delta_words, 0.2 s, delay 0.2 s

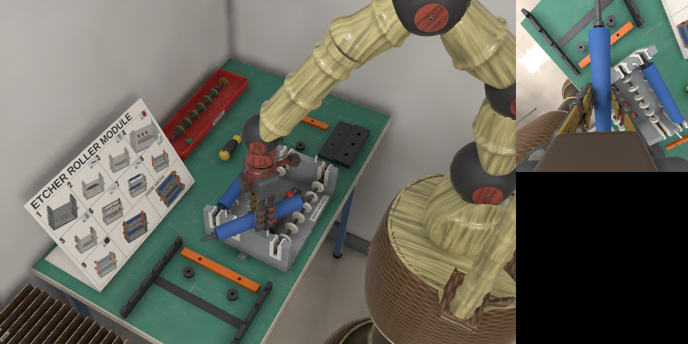R 8 1054 758, -1 100 0, -45 0 89, 34. Base. Camera 1232, 0 76 65, 100 0 0

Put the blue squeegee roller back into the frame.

R right 40 up 3 away 33 ccw 16 close 10 B500500500
